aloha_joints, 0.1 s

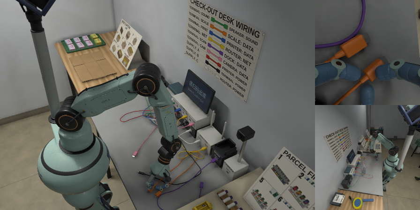R joints 32 51 115 -38 36 -137, 237 -273 7, -47 -17 -86, -70 67 25, 22, tips 0 -19 132, 17 10 133, -16 10 133. Torso joints 322. Base. Camera -78 -919 1112, 36 68 -63, 88 -47 0
[0.555, 0.894, 2.004, -0.658, 0.636, -2.383, 0.15, 0.000, -0.019, 0.132, 0.017, 0.010, 0.133, -0.016, 0.010, 0.133, 0.322, 0.000, 0.000, 0.000]

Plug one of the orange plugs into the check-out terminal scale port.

[0.555, 0.899, 2.000, -0.659, 0.635, -2.382, 0.09, 0.000, -0.015, 0.132, 0.013, 0.008, 0.132, -0.013, 0.007, 0.133, 0.322, 0.000, 0.000, 0.000]
